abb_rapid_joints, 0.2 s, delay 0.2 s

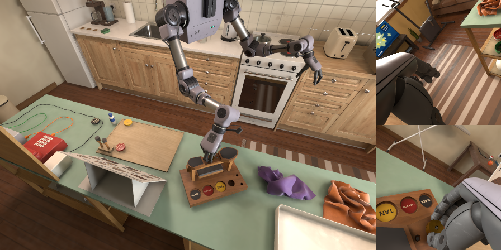R joints 26 4 70 -33 -87 76, 556 -407 166, 0 0 -100, 19 -98 0, 19, tips 15 29 124, 22 63 125, 5 63 125, -12 43 55, -28 40 51. L joints 24 25 91 25 -78 0, 592 425 256, 0 0 -100, -100 0 0, 96, tips 15 12 123, 26 -105 124, 5 -106 125, -16 -106 122, -40 -102 103. Torso joints 757. Base. Camera 848 -807 892, -52 45 -72, 66 75 -1
T_ROB_R: MoveAbsJ [25.6,4.0,70.2,-32.6,-87.3,76.5], vmax, fine, tool0;
T_ROB_R: g_MoveTo 18.6;
T_ROB_R: Set_thumb [14.5,29.4,123.9];
T_ROB_R: Set_index [21.8,62.5,125.4];
T_ROB_R: Set_middle [5.0,63.5,125.3];
T_ROB_R: Set_ring [-11.8,42.7,55.5];
T_ROB_R: Set_little [-27.8,40.2,50.5];
T_ROB_L: MoveAbsJ [24.1,24.6,90.8,24.6,-77.8,0.4], vmax, fine, tool0;
T_ROB_L: g_MoveTo 96.0;
T_ROB_L: Set_thumb [15.0,12.0,123.1];
T_ROB_L: Set_index [25.9,-105.4,124.4];
T_ROB_L: Set_middle [5.0,-106.2,125.3];
T_ROB_L: Set_ring [-16.1,-106.3,121.7];
T_ROB_L: Set_little [-39.7,-102.0,103.2];
Set_torso [756.7];
Set_base [0.0,0.0,0.0];

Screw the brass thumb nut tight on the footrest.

T_ROB_R: MoveAbsJ [25.1,4.1,71.1,-32.1,-86.4,74.7], vmax, fine, tool0;
T_ROB_R: g_MoveTo 3.6;
T_ROB_R: Set_thumb [17.5,54.4,114.9];
T_ROB_R: Set_index [20.8,49.5,120.4];
T_ROB_R: Set_middle [5.0,50.5,119.3];
T_ROB_R: Set_ring [-11.6,42.1,55.5];
T_ROB_R: Set_little [-27.6,40.3,50.5];
